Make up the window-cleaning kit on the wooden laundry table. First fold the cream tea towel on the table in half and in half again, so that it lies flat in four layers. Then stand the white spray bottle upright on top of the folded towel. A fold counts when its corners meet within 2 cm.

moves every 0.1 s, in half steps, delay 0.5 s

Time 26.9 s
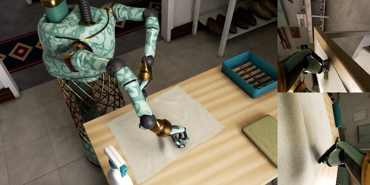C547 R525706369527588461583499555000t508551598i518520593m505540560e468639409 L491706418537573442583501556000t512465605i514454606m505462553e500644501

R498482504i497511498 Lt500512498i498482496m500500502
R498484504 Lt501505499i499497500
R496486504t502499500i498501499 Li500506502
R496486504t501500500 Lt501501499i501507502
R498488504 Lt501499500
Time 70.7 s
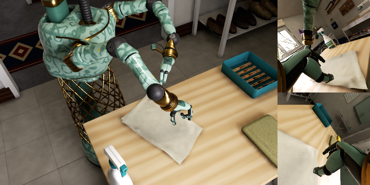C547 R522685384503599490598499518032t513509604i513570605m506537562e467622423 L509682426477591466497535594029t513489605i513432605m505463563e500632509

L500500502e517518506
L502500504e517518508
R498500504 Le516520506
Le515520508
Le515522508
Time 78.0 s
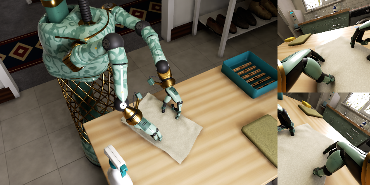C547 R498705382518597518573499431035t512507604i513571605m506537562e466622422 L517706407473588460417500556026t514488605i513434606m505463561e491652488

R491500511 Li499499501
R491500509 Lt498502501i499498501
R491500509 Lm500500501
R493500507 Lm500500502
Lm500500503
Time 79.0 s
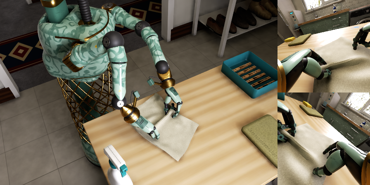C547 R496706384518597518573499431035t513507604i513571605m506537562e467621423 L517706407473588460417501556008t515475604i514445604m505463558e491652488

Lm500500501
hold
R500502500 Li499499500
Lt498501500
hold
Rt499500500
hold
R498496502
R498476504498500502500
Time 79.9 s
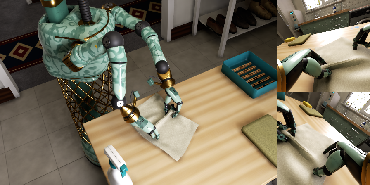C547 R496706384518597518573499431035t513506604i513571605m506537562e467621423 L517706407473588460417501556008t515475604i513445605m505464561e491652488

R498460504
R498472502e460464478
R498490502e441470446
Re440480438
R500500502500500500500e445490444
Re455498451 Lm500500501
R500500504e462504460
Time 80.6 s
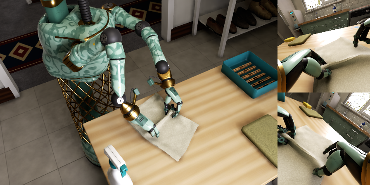C547 R496700384517597517572499431035t512506604i513571605m506537562e461615423 L517706407473587460418501557008t515475604i513445605m505464561e491652488

Re469506467
Re475508471
Re476508475
Re480510478
Re482510480
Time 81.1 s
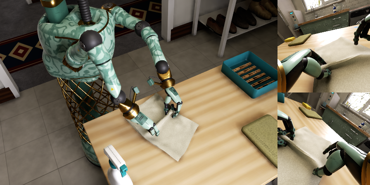C547 R496700384517597517572499431035t512506604i513571605m506537562e447612409 L517706407473588460417501556008t515475604i513445605m505464561e491652488

Re482510480
Re482512480
Re482512480
Re482514480
R498498502t500502500i500497500e482514480
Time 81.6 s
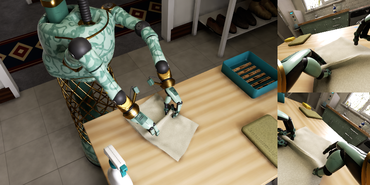C547 R496700384517597517572500431035t512506604i513571605m506537562e441614404 L517706407473588460417501556008t515475604i513445605m505464561e491652488

R487490513495506506500t500511500i500488500e497490508
R471480523488514515500t500512500i500487500e517460546
R463480528484520518500t500511500i500488500 L495506506
R461488530484522520500t500510500i500496500
R461496530484522520500t500508500i500496500
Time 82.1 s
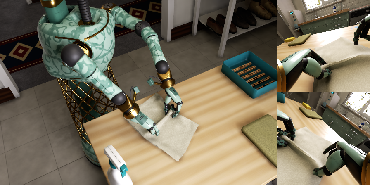C547 R496700384517597517572500431035t512506604i513571605m506537562e435616398 L517706407473588460417501556008t515475604i513445605m505464561e491652488

R461498532484522520500t500503500i500496500
R460500536488524521500i500499500
R461504542490526519500t501505499i501495499m500500499
R463506546492528517500t500501500i500499500m499500500e536502582
R461506548492528517500t501507498i501493498m500500499e524506565
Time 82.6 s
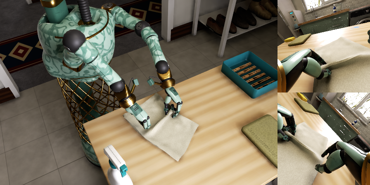C547 R486696391503600502559500419013t513522605i513557605m506537562e442606415 L517706407473588460418501557008t515475604i513445604m505464561e491652488

R463508546494526517500t500500501i500501500m500500501
R465508543494524516500t500504499i500498499m500500501
R479504530497516512500t501508497i501493498m500500498
R491502513t499500500i500502501m499500500
Rt500503499i500499500m500500499
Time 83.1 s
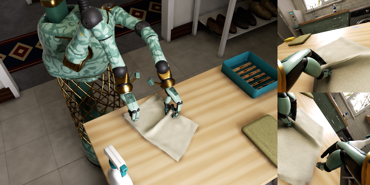C547 R475697402485599493537499407007t513525604i513553605m505537562e452604438 L517706407473588460418501557008t515475604i513445605m505464561e491653488

Rt499494502i499506502m500500501
R502502500t500494501i499504501m500500501
R504514498500498498500
R505528494500496498500e529520487
R502532496e530522479
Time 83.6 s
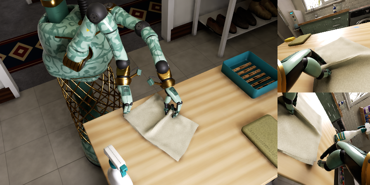C547 R470698408476597493526499403000t513530603i514550604m505537561e453605442 L517706407473588460417501556008t515475604i513445605m505464561e491653488

R502528498e526522483
R500520500e520516486
R500514502e514512485
R500508504e507508489
hold
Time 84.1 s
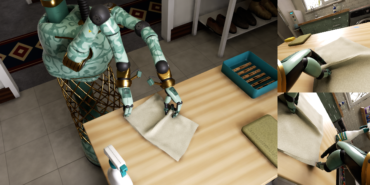C547 R471702407476597493527500404009t513524604i513554605m505537562e458608440 L517706407473588460417501556008t515475604i513445605m505464561e491653488

Ri500501500
Rt500499501
Rt500501501i500498500
R498504504t500504500i500496500
R497504506t500505500
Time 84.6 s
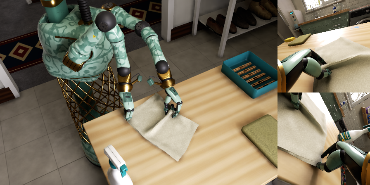C547 R471706406477597492527499404009t513524604i513554605m505537562e460611437 L517706407473588460417501556008t515475604i513445605m505464561e491653488

R497504508t500505500i500495500
R495504508t501502499i501498499
R495504508t501507498i501492498m500500499
R497504508t502512496i502487496m500500497
Rt502512496i502486496
Rm500500497
Rm500500497
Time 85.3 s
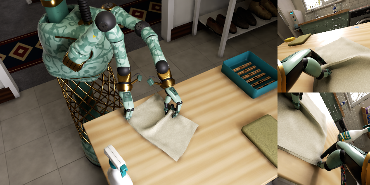C547 R471706407477597492527499404003t512529605i513552606m505537562e460610438 L517706407473588460417501556008t515475604i513445605m505464561e491653488

Rt502510497
Rm500500497
hold
R500500502t501509497i501492497m500500498
R498498502t501507498i501493498m500500498
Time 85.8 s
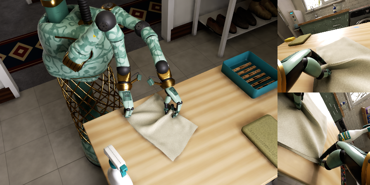C547 R471706408477597492527499404000t512533603i514545604m505537558e460611438 L517706407473588460417501556008t515475604i513445605m505464561e491653488

R498498502i501494498
R498496504t501504499i501496499
R498494504t501500500i500500499m500499504
R498492502t501488501i499512501m500500504
R500492502t500493501i499507501m500500507
R502482498500498498500t500488501i499512501
R509468493t500497500i500504500m500499503
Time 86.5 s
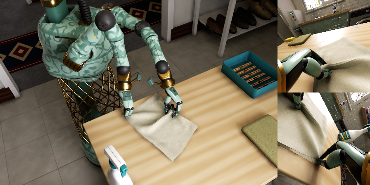C547 R471705408477597493527499404000t512533604i514545605m505537555e460610438 L517706407473588460417501556008t515475604i513445605m505464561e491653488

R518464482505492494500t500491500i500508500m500500501
R527472473507484487500t500499500i500502500
R531482469510478483500t500491500i500508500
R533490469510476481500t500499500i499500500
R533496469510478481500t500491500i499508500
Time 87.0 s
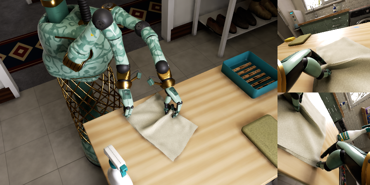C547 R471700407478597493528499404011t513523605i513556606m505537562e455606437 L517706407473588460417501556008t515475604i513445605m505464561e491653488

R531498469512478481500t500499500i500500499
R531496469512476481500t500491500i500509500
R531496469510476481500t500499500i500501500
R531496469510478481500t500492500i500508500
R531496469510478481500t500498500i500501500
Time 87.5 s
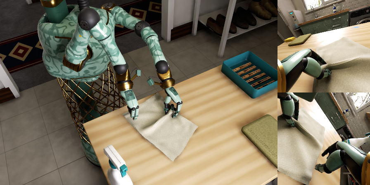C547 R480696400492600499544503410020t513517605i513562606m505537562e446603426 L517706407473588460417501556008t515475604i513445605m505464561e491653488

R533496469510476481500t500493500i500507500
R531496471510478481500
R518498480507486487500
hold
R502498502
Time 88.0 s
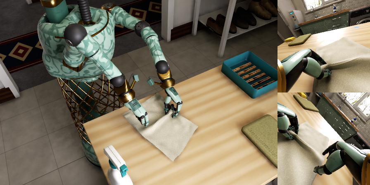C547 R490695390509599511565503424032t512509605i513570605m505537562e437608408 L517706407473588460417501556008t515475604i513445605m505464561e491653488

hold
R500502502t500498500i500502500
R500518500
R502536498
R502542498498500498500
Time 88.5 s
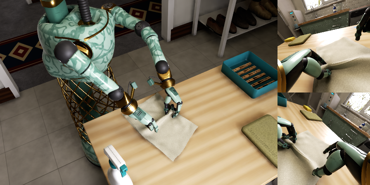C547 R495694386517597518573500432039t512504605i512575606m505537562e433613401 L517706407473588460417501556008t515475604i513445604m505464561e491652488

R500536498
R498526500
R500518502
R500510502
hold
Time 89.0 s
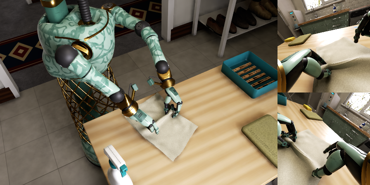C547 R495700385517597518573500432042t512502605i512577606m505537562e433619396 L517706407473588460417501556008t515475604i513445604m505464561e491652488

hold
hold
R500502502
R500504504
R500506504t500498500i500501500
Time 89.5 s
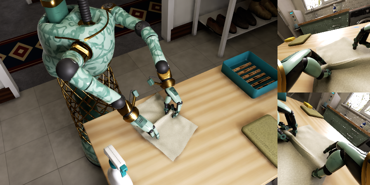C547 R495705385518597517573499432042t512502605i512577606m505537562e432624393 L517706407473588460417501556008t515475604i513446604m505464561e491652488

Rt501504500i501496500
R498506502t501510500i501490500m500500497
Rt501513500i501486500
R500506502i500490500
Rt500509499m500500497
Rt499507499i500497499
Ri500497499m500500497
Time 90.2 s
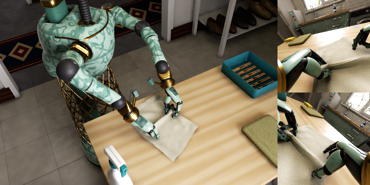C547 R495706385518597518573499432039t513503605i513573606m505537561e433624392 L517706407473588460417501556008t515475604i513445605m505464561e491653488

Rt499504500
Rt499506500i500495500m500501500 Lt498499500i500502500
Rt500519497i501484497m500500501 Lt500487496i502513496m500500498
Rt501532490i503472490m500501500 L496508502t501475490i504525490m500500497
Rt503537484i505467484m500500498 Lt503468483i506531483
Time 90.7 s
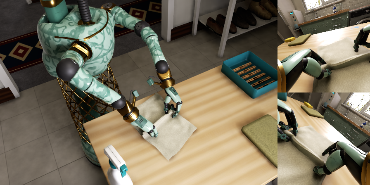C547 R496706385518597518573499432025t514513604i513564605m505537557e433624392 L517706407473588460418501557008t514475604i513445605m505464562e491653488

R500504502t503528486i505476487 Lt502473485m500500497
Rt502524488m500500498
R498504502t502524488i504478488m500500498 L496506504m500500497
Rt503526487i505476487 Lt503472484i506526485
Rt503526486i505475486 Lm500500497
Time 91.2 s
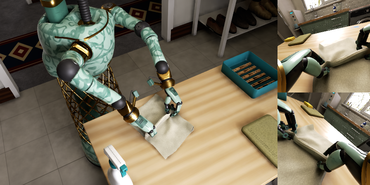C547 R496706385518597518573499432000t515532601i514545601m505537556e433625392 L517707407473588460417500556000t515467602i514454602m505464559e491653488

R500506502t503527485i505474485 L496508502t503471484i506527484
Rt503528484i506473484m500501499 Lt503470483m500500498
Rt503529484 Li506527483m500499498
Ri506472483 Li506528483
hold
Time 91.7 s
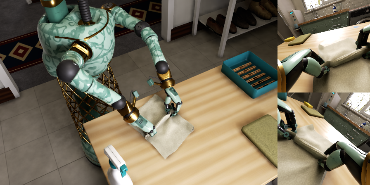C547 R496706385518597517573499432000t514533602i514546602m505537553e433625392 L517706407473588460417501556000t515467602i514454603m506463555e491653488

Rt503530483
Ri506472482 Lt503469482i506528482
hold
Ri506471482 Li506529482
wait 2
Rt503531482i506471481 Li506529481
R498508502
R498492502498500498500 L496494500500500498500
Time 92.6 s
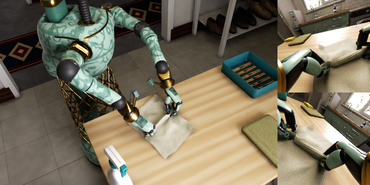C547 R496706385518597517573498432000t514532603i514545603m505538552e433625392 L517706407473588460417501556000t515467603i514454604m506462553e491654488

R498470502497502494500 L494470499496498496500
R498446504493502489500t504532482 L496444502495496491500t503468481
R497428506491502485500 L497430508493496489500t502474487i505524487
R508424503492502481500t504532481 L503424506489496487500t501481492i503518492m500499499e497456508
R525426494492502479500i507470480 L516424500484494482500t500486495i502513495e499472508
R540430486492502477500 L533430491478492480500t500485494i502514494e496486502
R548436481495500473500 L542436486474492479500e500502500
R548440479499500472500t504532481 L544442484474494483500t501481492i504518492m500501501e508520501
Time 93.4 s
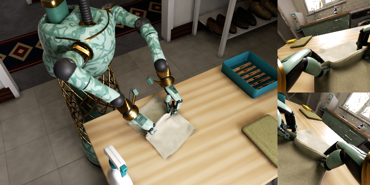C547 R496698385524596514572492431000t514533603i514545604m505538552e427619395 L518699406478588457416505555000t515467603i514454604m506462553e490642489

R542442480499502474500 L542444484475496489500t501478489i504521489e510536497
R531454487498502480500 L533454491483498494500t502475487i505525487e507540493
R519470494499502488500 L520472498490500499500t503472484i506528484
R512480497499500492500i507469480 L502476496492502499500t502473486i505526485
R510484497499500492500 L497474494492504499500t501479490i504520490m500499499e490536483
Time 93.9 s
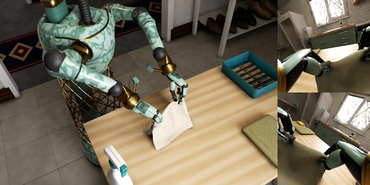C547 R508677380546588508567471431000t514533603i514545604m505538552e424618395 L528677402497579439416531545000t514467604i514454604m506462552e490638490

R506486497499500494500 L506488505496500502500t500484494i503515494e493542485
R504492500498500496500i507469479 L512506517500496504500t500482492i503517492e497528492
R502496504t504533480 Lt500484493i502516493e499512494
R498498504 Lm500500501
hold
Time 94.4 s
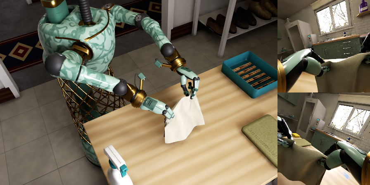C547 R515669377557582507562463431000t514533603i514545604m505538552e424620394 L533667397497572431418538543000t514467604i514454605m506462552e490646488

hold
hold
L493500509500500500500
L493502509
hold
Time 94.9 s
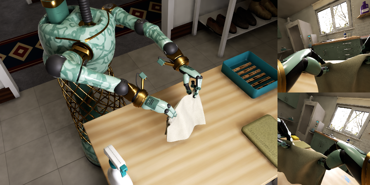C547 R515668377558581507561461431000t514533603i514545604m505538552e424620394 L536668399497572431416536541000t512467604i514454605m506462552e490649488

hold
hold
hold
hold
hold
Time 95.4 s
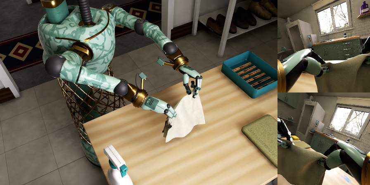C547 R515668377558581507561462431000t514533603i514545604m505538552e424620394 L536668398497572431416536541000t512467604i514454605m506462552e490649488

hold
hold
hold
hold
hold
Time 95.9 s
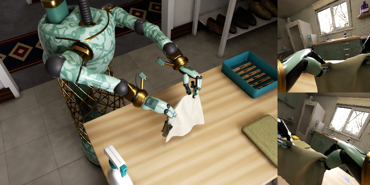C547 R515668377558581507561461431000t514533603i514545604m505538552e424620394 L536668398497572431416536541000t512467604i514454605m506462552e490649488

hold
hold
hold
hold
hold
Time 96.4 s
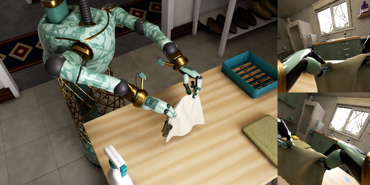C547 R515668377558581507561462431000t514533603i514545604m505538552e424620394 L536668398497572431416536541000t512467604i514454605m506462552e490649488

hold
hold
hold
hold
hold
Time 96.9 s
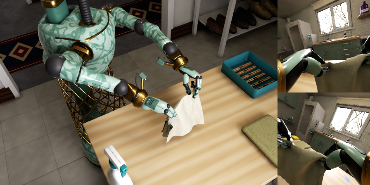C547 R515668377558581507561462431000t514533603i514545604m505538552e424620394 L536668398497572431416536541000t512467604i514454605m506462552e490649488

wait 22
Re519482512
Re528470523
Re530474523
Re528480523
Re528482523
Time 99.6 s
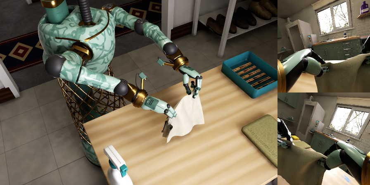C547 R515668377558581507561462431000t514533603i514545604m505538552e424620394 L536668398497572431416536541000t512467604i514454605m506462552e490649488

Re530484523
Re530486523
Re532488525
Re535488528
Re539490530
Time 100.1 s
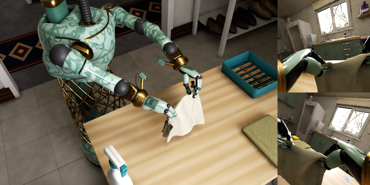C547 R515668377558581506562461431000t514533603i514545604m505538552e430612401 L536668399497572431416536541000t512467604i514454605m506462552e490649488

Re545492535
Re550496541
Re558502546
R498500504500502500500e565510551
R495500506498500500500e563518551 L487498509502500500500
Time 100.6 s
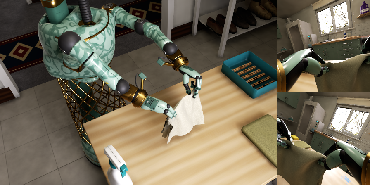C547 R515668377558581506562461431000t514533603i514545604m505538552e438607410 L536668398497572431416536541000t512467604i514454605m506462552e490649488

R481500510492496495500e541516532 L468498515508496505500e520488522
R467498513485494490500e517508512 L451496523511490509500e527474533
R452496513477492488500e512506505 L437494530515486512500t503480492i504519491e517464528
R444498516473488489500e508506497 L426496531520484516500t503477489i504523488e503464514
R446498517480482498500e495500489 L425498530520484518500t504473486i505526485
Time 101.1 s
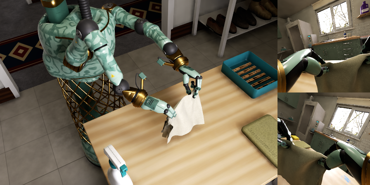C547 R515668377558581506562461432000t514533603i514545604m505538552e452607424 L535668398497573432416536542000t512467604i514454605m506462552e491648488

R450498515491480511500 L427498529518484520500t505470484i506529483
R454498513500478522500 L431498527516486522500t506467480i507531479
R459496512503478526500 L435500526516488524500t506466479i507532478
R463496512505480529500 L439500522514488522500i507533478
R465496512507480529500 L444498520510490521500
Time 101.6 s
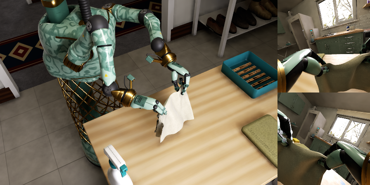C547 R504667380564577497563445445000t514533603i514545604m505538552e453607427 L521667404497581441409522535000t512466604i514454605m506462552e494639495

R469496511507480531500 L450498519506490521500
R473496509507482531500 L456500518506492519500t506465479
R473498511507484531500 L458500518506492519500t505469483i506529482e497504494
R473498511507484531500 L458500518504492519500t504476488i504523488m500500499
R475498509507484529500 L458500516502492516500t503483493i503516493
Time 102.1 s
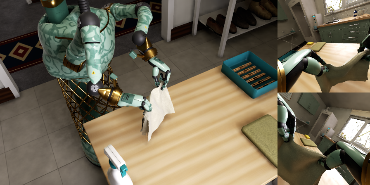C547 R492667383546589510583462459000t514533603i514545604m505538552e447603428 L504667410488587452403500524000t512466604i514454605m506462553e491632494

R477498510506486525500 L464498514503494514500
R485500509502490516500 L477500510503496508500
R493500505501496506500 Lm500500501
L498500504
hold
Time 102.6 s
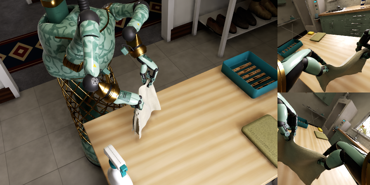C547 R483666386513597522596493474000t514532603i514545604m505538552e449604429 L491667415476585454403481514000t511467604i514454605m506462552e490630494

hold
hold
hold
R500498504 L502500500
hold
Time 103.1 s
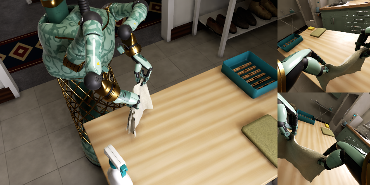C547 R481666387505597524598500478000t514532603i514545604m505538552e450604429 L488667416474585455404477512000t511467604i514454605m506462552e490630494

L500500502
hold
hold
hold
hold
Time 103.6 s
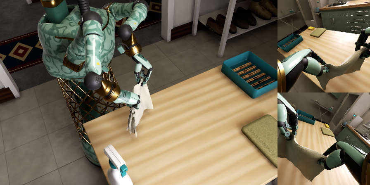C547 R481666387505597524598500478000t514532603i514545604m505538552e450604429 L488667415474585455404477512000t511467604i514454605m506462553e489630493

hold
hold
hold
hold
hold
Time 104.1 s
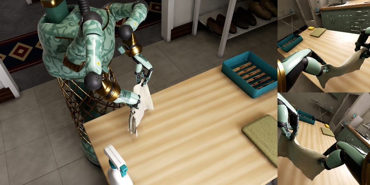C547 R481666387505597524598500478000t514532603i514545604m505538552e450604429 L488667415474585455404477512000t511467604i514454605m506462553e489630493

hold
hold
hold
hold
hold
